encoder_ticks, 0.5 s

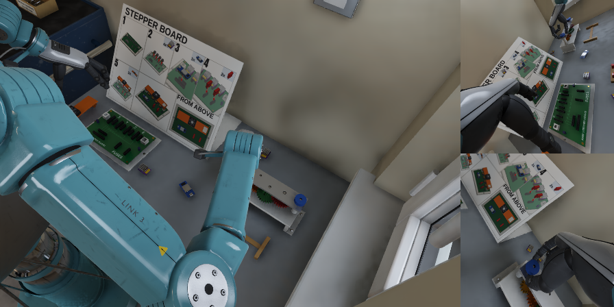R joints -37 54 24 114 53 -46 5, 333 -465 116, 0 0 -100, 100 4 0, 19, tips 12 23 124, 19 70 125, 7 44 70. L joints 39 20 -59 119 33 -80 18, 367 -15 180, 0 0 -100, -59 80 0, 96, tips 15 12 123, 21 -106 124, 4 -106 125. Torso joints 405. Base. Camera -119 -539 786, 57 12 -81, 31 -95 7
1632,2664,2323,3345,2656,1523,2110,19,12,23,124,19,70,125,7,44,70,2488,2280,1382,3401,2422,1141,2253,96,15,12,123,21,-106,124,4,-106,125,405,0,0,2048

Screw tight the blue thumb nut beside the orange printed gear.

1632,2664,2323,3345,2655,1523,2110,0,6,40,123,27,53,123,7,44,69,2488,2279,1382,3401,2422,1141,2253,96,15,12,123,21,-106,124,4,-106,125,405,0,0,2048
